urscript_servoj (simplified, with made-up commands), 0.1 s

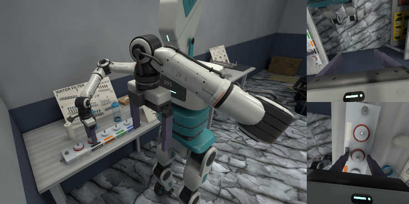R joints 94 63 -117 100 -92 67 37, 440 -359 844, 0 0 -100, 0 -100 0, 74. L joints 110 37 -73 99 112 -115 69, 406 170 1186, 0 0 -100, 0 100 0, 128. Torso joints 395. Base. Camera 653 477 1516, -57 -66 -48, -75 66 -2
right: servoj([1.6428, 1.0953, -2.0391, 1.7382, -1.6055, 1.1682, 0.6388])
right: rq_move(108)
left: servoj([1.9139, 0.6520, -1.2787, 1.7258, 1.9506, -2.0036, 1.1994])
left: rq_move(0)
set_torso([0.395])
set_base([0.000, 0.000, 0.0000])

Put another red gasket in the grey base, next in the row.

right: servoj([1.6512, 1.0999, -2.0350, 1.7440, -1.6020, 1.1795, 0.6385])
